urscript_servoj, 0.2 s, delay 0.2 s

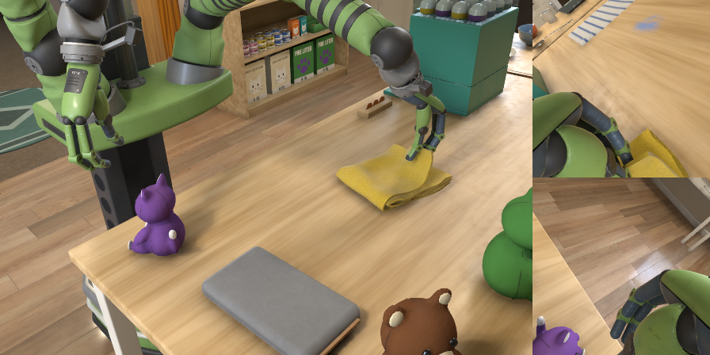R joints -15 12 -18 112 -46 53 87, 544 -353 218, -12 23 -97, 43 -87 -26, 43, tips 15 12 146, 23 69 144, 7 70 144. L joints -24 70 -37 50 -16 64 88, 819 194 76, -4 -13 -99, -28 -95 14, 13, tips 15 -26 147, 23 -54 143, 6 -55 144. Torso joints 438. Camera 1297 -665 613, -64 56 -53, 69 72 -6
servoj([-0.2558, 0.2044, -0.3151, 1.9543, -0.8042, 0.9271, 1.5132]) # right
rq_move(162) # right
set_thumb([0.015, 0.012, 0.146]) # right
set_index([0.023, 0.069, 0.144]) # right
set_middle([0.007, 0.070, 0.144]) # right
servoj([-0.4136, 1.2179, -0.6457, 0.8757, -0.2785, 1.1199, 1.5407]) # left
rq_move(226) # left
set_thumb([0.015, -0.026, 0.147]) # left
set_index([0.023, -0.054, 0.143]) # left
set_middle([0.006, -0.055, 0.144]) # left
set_torso([0.438])

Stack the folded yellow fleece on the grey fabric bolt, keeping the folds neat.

servoj([-0.2559, 0.2054, -0.3150, 1.9538, -0.8041, 0.9268, 1.5135]) # right
set_index([0.023, 0.070, 0.144]) # right
servoj([-0.4700, 1.2185, -0.6839, 0.8844, -0.3054, 1.1524, 1.5923]) # left
rq_move(227) # left
set_thumb([0.015, -0.027, 0.147]) # left
